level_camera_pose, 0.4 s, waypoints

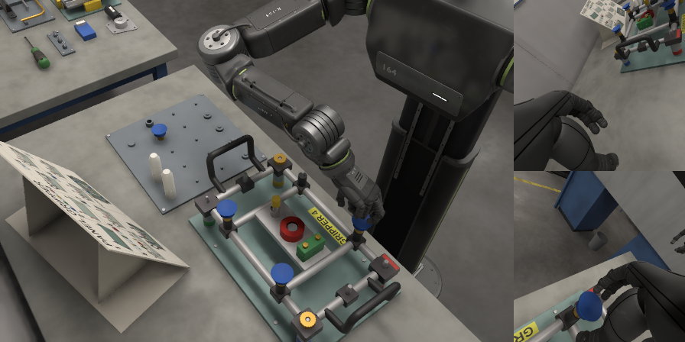R 203 767 564, 0 100 0, 86 0 -51, 50, tips 13 8 104, 20 71 106, 5 71 106, -8 34 55, -18 32 50. L 459 709 185, 0 100 0, 100 0 -9, 32, tips 12 -17 104, 20 -61 106, 5 -62 105, -8 -34 55, -18 -33 50. Base. Camera 943, 1 76 65, 100 -1 0
R551692391500600500586500449050t500500500i500500500m500500500r500500500l500500500 L615677296500600500600500491032t500500500i500500500m500500500r500500500l500500500 B500500500

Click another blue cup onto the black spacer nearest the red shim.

R554694389500600500586500449050t500501500m500499499r500500499
